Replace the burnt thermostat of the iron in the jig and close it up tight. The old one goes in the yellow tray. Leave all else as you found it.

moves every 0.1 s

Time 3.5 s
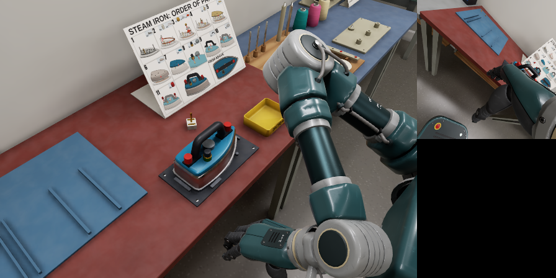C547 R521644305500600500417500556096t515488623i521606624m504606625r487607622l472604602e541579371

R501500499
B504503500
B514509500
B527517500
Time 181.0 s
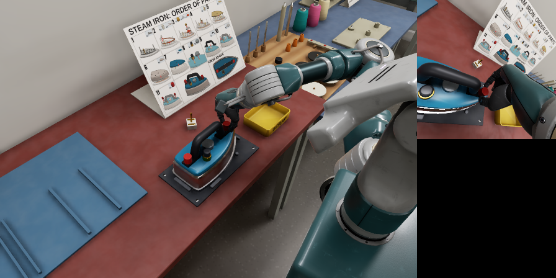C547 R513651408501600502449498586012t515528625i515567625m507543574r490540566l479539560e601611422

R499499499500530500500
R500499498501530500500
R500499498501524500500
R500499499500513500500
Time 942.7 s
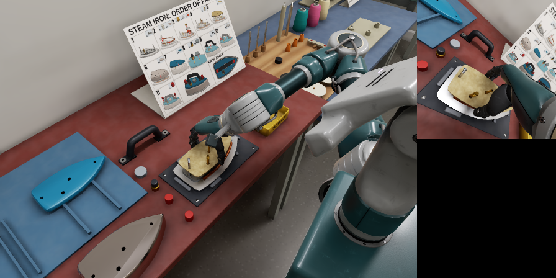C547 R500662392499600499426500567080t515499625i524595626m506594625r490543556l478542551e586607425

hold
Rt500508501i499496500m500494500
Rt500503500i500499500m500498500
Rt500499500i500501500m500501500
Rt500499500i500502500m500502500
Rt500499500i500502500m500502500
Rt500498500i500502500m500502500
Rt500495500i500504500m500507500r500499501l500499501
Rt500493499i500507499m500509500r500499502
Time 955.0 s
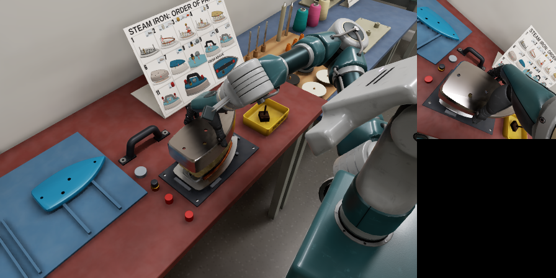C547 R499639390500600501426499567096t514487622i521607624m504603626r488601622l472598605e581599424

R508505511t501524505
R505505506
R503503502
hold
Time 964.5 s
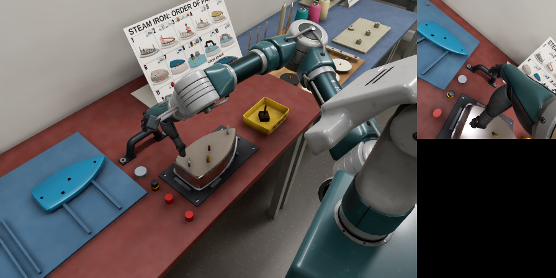C547 R469645386499600498426501567096t515480618i521613620m504614621r488614617l472612597e557599422

R461504491
R460504490
R460503490
R460503490501500500500
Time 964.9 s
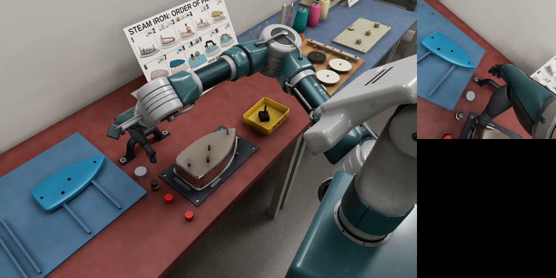C547 R452647382499600498426501567096t515480618i521613620m504614621r488614617l472612597e541599416

R461503490
R461503490
R461503491
R461503492
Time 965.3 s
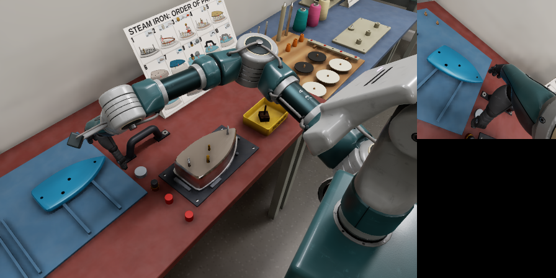C547 R434648379500600499426501567096t515480618i521613620m504614621r488614617l472612597e527600407

R461502492501500500500
R461502491
R462506490
R464511491
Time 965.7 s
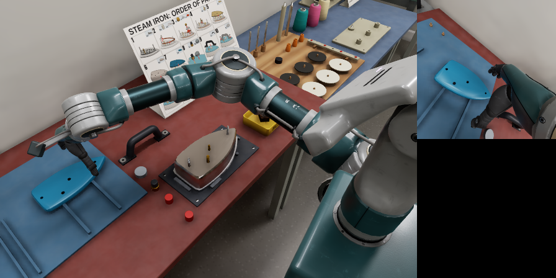C547 R417651375501600499426501567096t515480618i521613620m504614621r488614617l472612597e514602396

R467517491501500501500
R473526492
R480531494
R489531497
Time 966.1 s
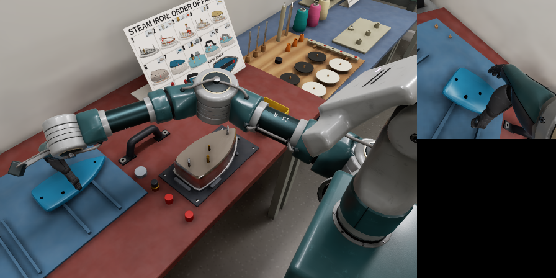C547 R406662373501600500425500567096t515480618i521613620m504614621r488614617l472612597e505609385

R495526499
R500519500
R502511499
hold
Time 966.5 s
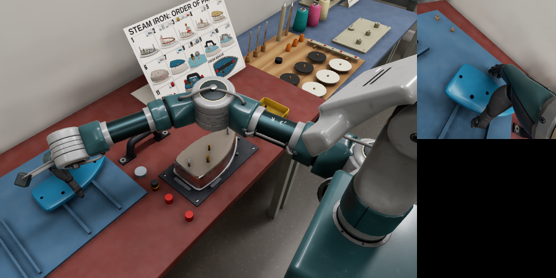C547 R406669373500600500426500567096t515480618i521613620m504614621r488614617l472612597e504613385

R501501499
hold
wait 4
R501499500
hold
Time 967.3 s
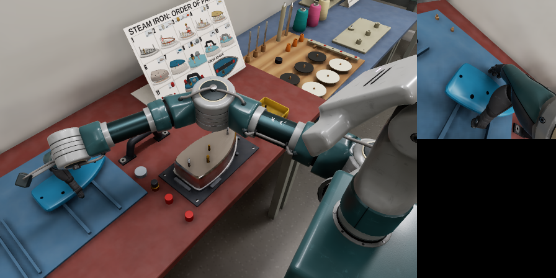C547 R406670373500600500426500567096t515480618i521613620m504614621r488614617l472612597e504614385

hold
hold
R501500498t500504502i500495503m500495503r500496503l500495504
hold
Rt500504503i500494504m500494503r500495503l500495504
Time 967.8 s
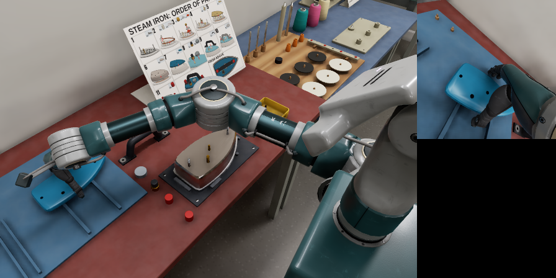C547 R406670373500600500426500567096t515483620i521610622m504611623r488612619l472608600e504614385

R501500499t500503502i500494503m500494502r500494502l500495503
Rt500503502i500494502m500495501r500494502l500495503
Rt500504502i500495502m500495501
Rt500505502m500494500r500494500
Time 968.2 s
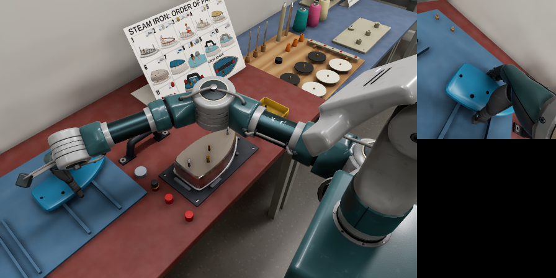C547 R406670373500600500426500567096t515486622i521603625m504604625r488605622l472603603e504614385

Rt500505502m500495500
Rt500504501i500499500m500495500r500496500
Rt500503501m500495500r500495500
Rt500505501i500498500m500499500l500498501
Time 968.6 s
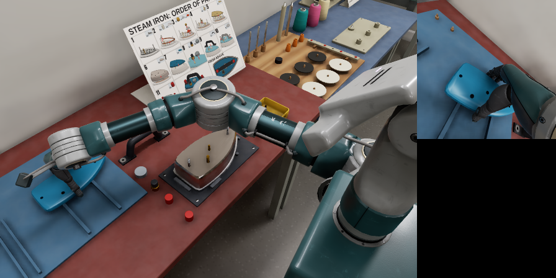C547 R406670373500600500426500567096t515490623i521603625m504599625r488598622l472602603e504614385

Rt500513503i500494502m500497500l500494503
Rt500520504i500490503m500494501r500497500
Rt500521504i500489503m500493501r500496501
Rt500521503i500487502m500492500l500498501
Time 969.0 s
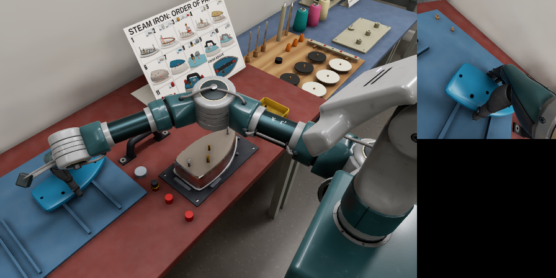C547 R406669373500600500425500567094t515492624i521602625m504599626r488596621l472596606e504614385

R501497499i500488503
R501492499r500498500
R501483499
R502477500
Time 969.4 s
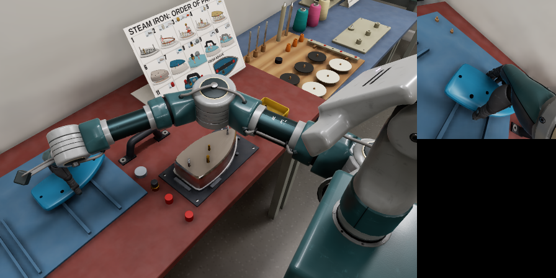C547 R406666373500600500426500567093t515492624i521602626m504598625r488596622l472595607e504612385

R507474501
R514474503
R522477503
R527482504
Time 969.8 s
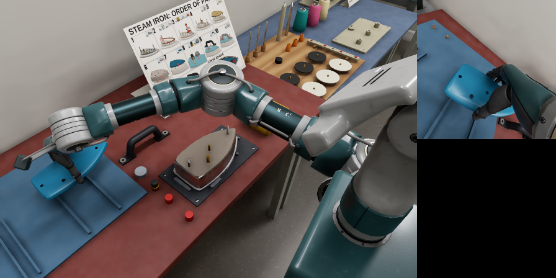C547 R412656374500600500425500567093t515492624i521602626m504598625r488596622l472595607e508606390

R528485505
R527486505
R528486505
R528487505
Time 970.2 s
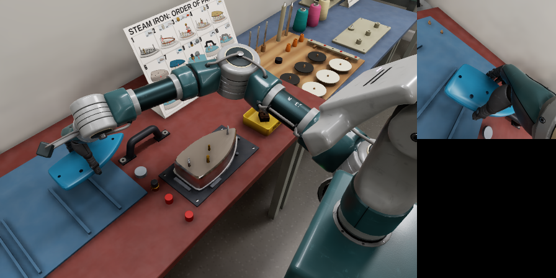C547 R424650377499600500426499567093t515492624i521601626m504598625r488596622l472595607e517601399

R528487505
R528488504
R529489505i499489502r500497500
R530493505
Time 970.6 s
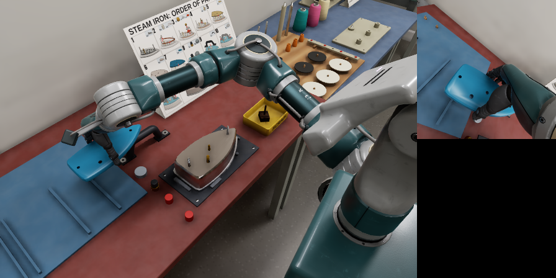C547 R436645380499600500426499567093t515492624i521601626m504598625r488596622l472595607e527598407

R531496505
R530498505
R530498504
R530497503
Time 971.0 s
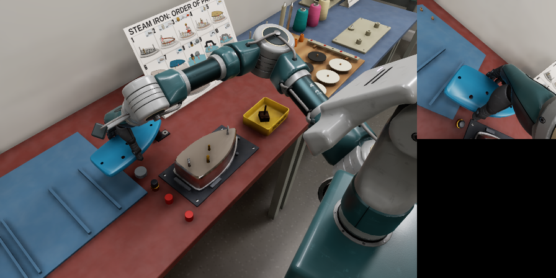C547 R449644383499600500426499567093t515491624i521600626m504597625r487595621l472595607e537597413

R531498503
R531499504
R532500505
R531500505
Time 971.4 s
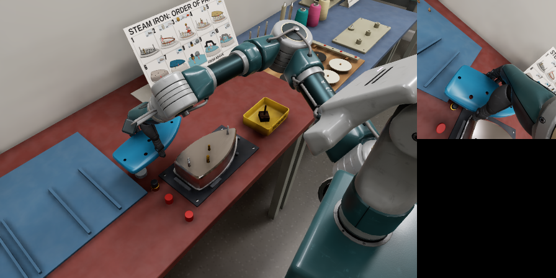C547 R463644385499600500426499567093t515491624i521600626m504597625r487595621l472595607e549597419

R531500505i499491502r501497500
R531500505
R531499505
R530499505
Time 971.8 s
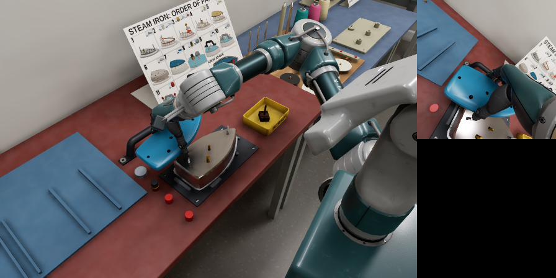C547 R477644388499600500426500567093t515491624i521600626m504597625r488595621l472595607e561599422

R530499505
R530498505e533502504
R531499505
R530500505
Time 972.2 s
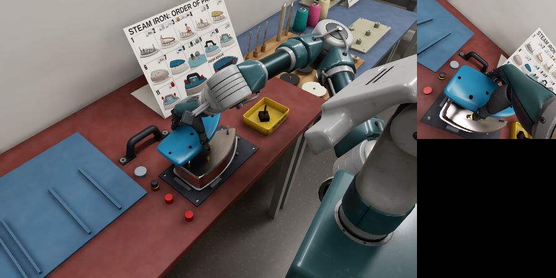C547 R490644390499600500426500567093t515491624i521600626m504597625r488595621l472595607e575600424

R526503504
R521505502
R513507500
R507507500
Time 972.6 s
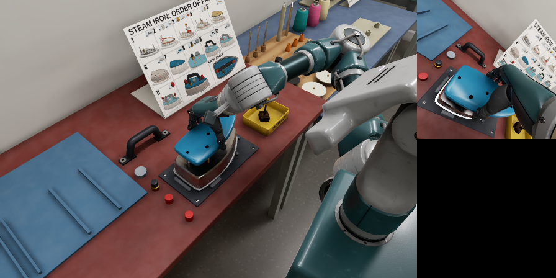C547 R499646392500600500426500567093t515491624i521600626m504597625r488595621l472595607e585604424

R503505499
hold
hold
hold
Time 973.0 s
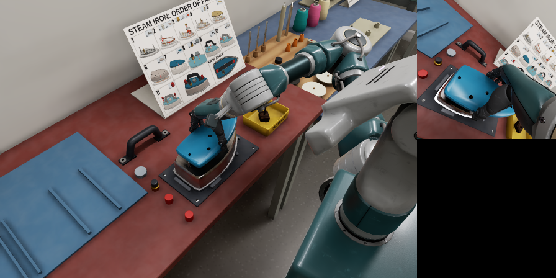C547 R500647392500600500425500567093t515491624i521600626m504597625r488595621l472595607e586605424

R500499499498500502500
R499500499497500505500
R500501499497499507500
R500501499497499507500
